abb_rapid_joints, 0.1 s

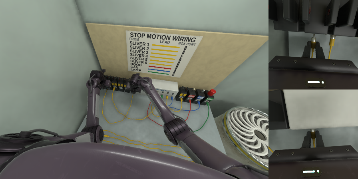R joints 37 -11 -33 61 -40 -79 77, 572 99 67, 26 10 -96, -1 -99 -11, 13. L joints 17 0 19 89 -15 -91 -6, 569 331 69, 26 -1 -97, -2 -100 0, 13. Torso joints 826. Base. Head 10 52. Camera 128 15 680, 61 11 -79, 17 -98 0
T_ROB_R: MoveAbsJ [36.5,-11.4,-33.2,61.1,-40.1,-78.9,76.8], vmax, fine, tool0;
T_ROB_R: g_MoveTo 13.1;
T_ROB_L: MoveAbsJ [17.1,-0.1,19.3,89.2,-14.8,-91.2,-5.6], vmax, fine, tool0;
T_ROB_L: g_MoveTo 13.1;
Set_torso [826.2];
Set_base [0.0,0.0,0.0];
Set_head [10.0,51.9];

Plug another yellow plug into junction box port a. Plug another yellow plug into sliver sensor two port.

T_ROB_R: MoveAbsJ [37.8,-11.5,-33.3,59.2,-39.3,-77.6,76.2], vmax, fine, tool0;
T_ROB_R: g_MoveTo 0.1;
T_ROB_L: MoveAbsJ [17.4,0.1,19.2,88.8,-14.8,-91.1,-5.5], vmax, fine, tool0;
T_ROB_L: g_MoveTo 0.1;
Set_base [0.1,0.0,0.0];
